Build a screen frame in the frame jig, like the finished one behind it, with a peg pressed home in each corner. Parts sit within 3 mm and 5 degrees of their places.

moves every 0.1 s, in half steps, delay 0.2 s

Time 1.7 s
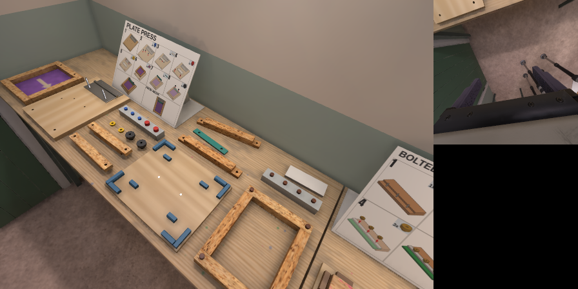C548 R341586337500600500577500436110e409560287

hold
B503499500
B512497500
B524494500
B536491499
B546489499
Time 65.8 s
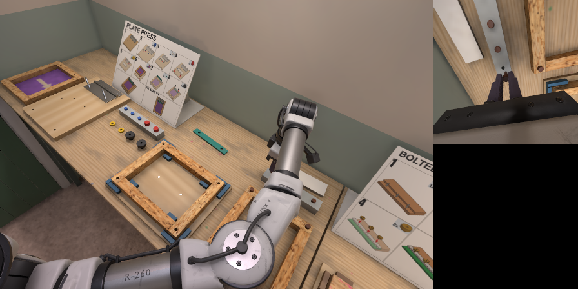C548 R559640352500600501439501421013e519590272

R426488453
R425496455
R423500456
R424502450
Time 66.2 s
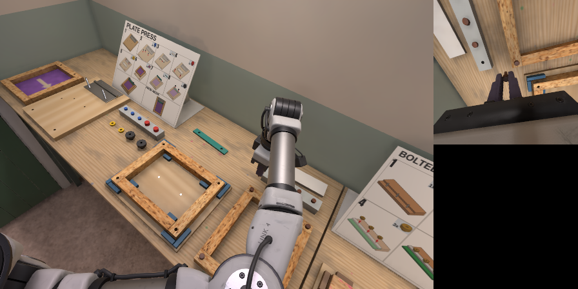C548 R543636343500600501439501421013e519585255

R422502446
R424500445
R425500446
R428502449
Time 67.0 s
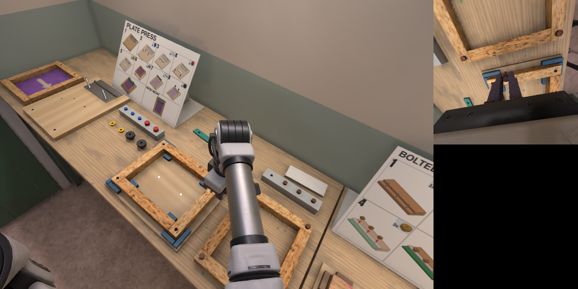C548 R512636322500600501439501421013e513583231

R432502451
R439502453
R443502457
R448502463
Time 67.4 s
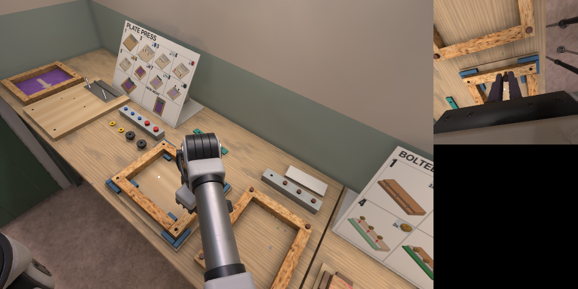C548 R498637312500600501439501421013e509583222

R454504469
R460508476
R467512481
R482508489
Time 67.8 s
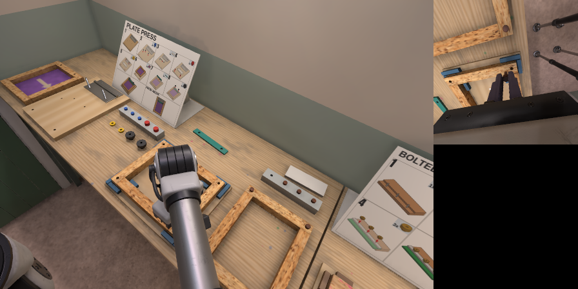C548 R488638305500600501439501421013e507583216

hold
hold
hold
hold
R504506502
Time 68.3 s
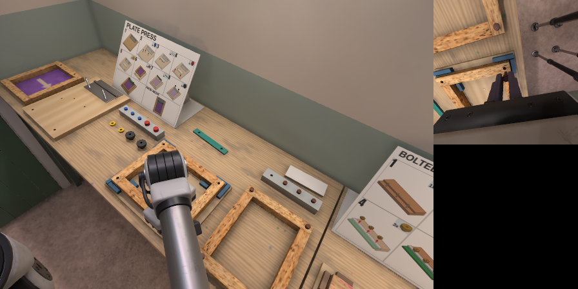C548 R486639304500600501439500421013e506583215

R505512503497500500500
R505516503
R504516502
R501512499
R500506500501500499500
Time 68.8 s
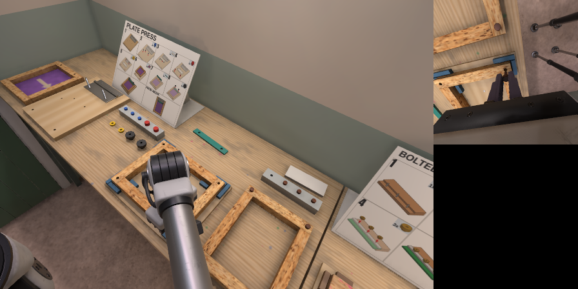C548 R487641304499600499439499421013e507584216

hold
hold
hold
hold
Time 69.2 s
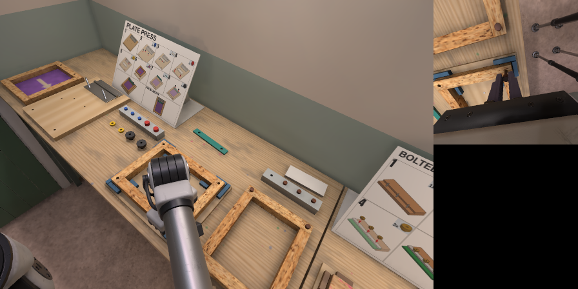C548 R487642304500600500439500421013e507584216

hold
R500502500
R497502500
R496502501
R497502503
R500504503
R500506500
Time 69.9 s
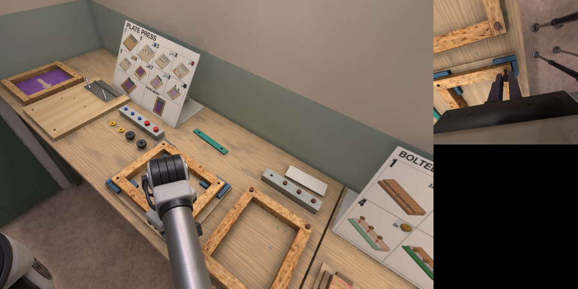C548 R487643305500600500439500421013e507585217

R500506500
R499508499
R499508499
R499510499
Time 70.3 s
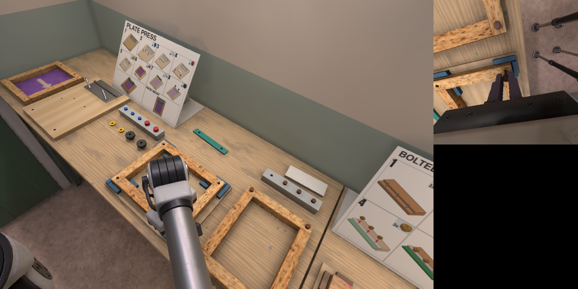C548 R487644305500600500439500421013e507585217

R500508500
R501508501
R501508501
R501510501
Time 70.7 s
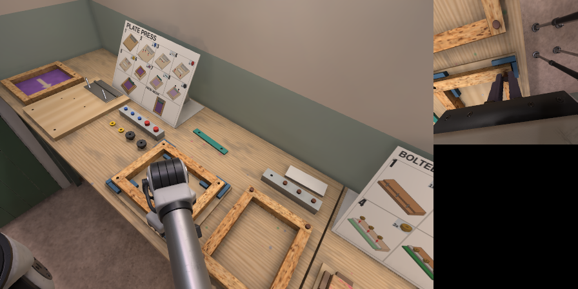C548 R487645304500600500439500421013e507586217

R500510500
R501512499
R501510499
R500510500
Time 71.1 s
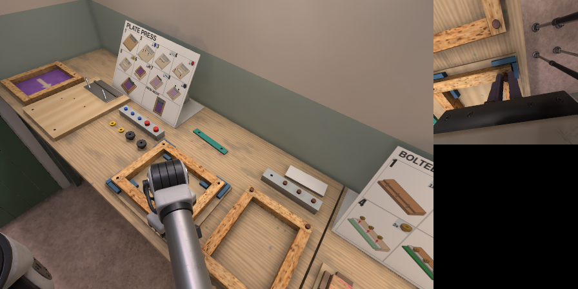C548 R487647305500600500439500421012e508586217

R500512500
R501512501
R500500500
hold
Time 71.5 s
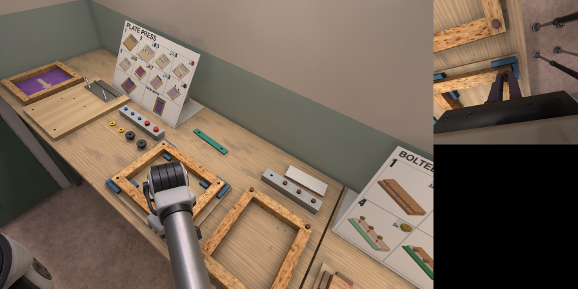C548 R487648305500600500439500421013e508587217

hold
hold
R501500501
hold
hold
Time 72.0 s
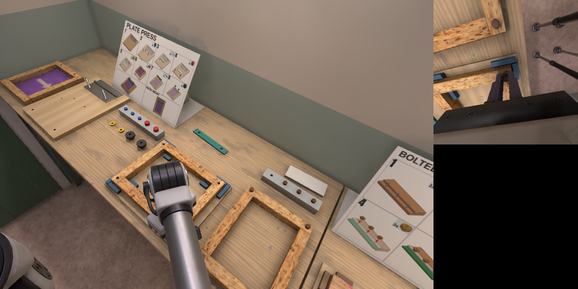C548 R487648304500600500439500421012e508587217

R501504499
R501510499
R501514499
R500518500
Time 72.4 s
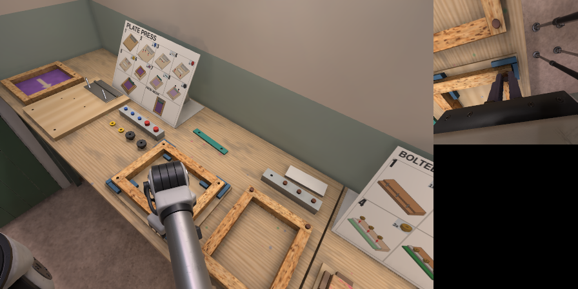C548 R487648305500600500439500421013e508587217

hold
R500514500
hold
hold
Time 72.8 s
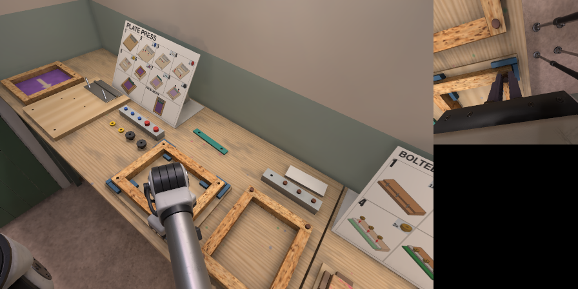C548 R487649304500600500439500421013e508587217

R500508500
R500504500499500501514
R500504500499500501508
hold
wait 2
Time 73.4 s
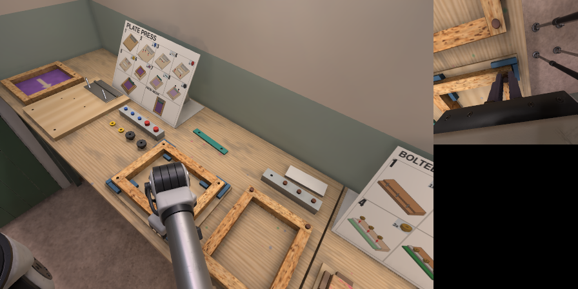C548 R487649305500600500439499421012e508587217

hold
R499498499
R499492499
R499486499
